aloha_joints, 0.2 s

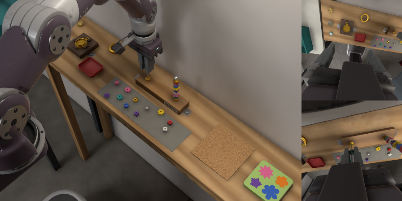R joints -14 71 5 71 0 33 14, 536 -71 92, -1 0 -100, 0 -100 0, 14. L joints 0 37 11 95 0 37 0, 491 188 258, 0 0 -100, 0 -100 0, 94. Torso joints 906. Base. Camera -2 -655 976, 41 44 -80, 69 -72 -5
[-0.004, 0.640, 0.196, 1.654, -0.002, 0.651, 0.005, 1.00, -0.245, 1.234, 0.095, 1.238, -0.007, 0.579, 0.249, 0.15, 0.906, 0.000, 0.000, 0.000]

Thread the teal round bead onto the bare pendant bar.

[-0.003, 0.639, 0.196, 1.655, -0.002, 0.651, 0.005, 1.00, -0.244, 1.289, 0.102, 1.197, 0.000, 0.549, 0.243, 0.00, 0.906, 0.000, 0.000, 0.000]
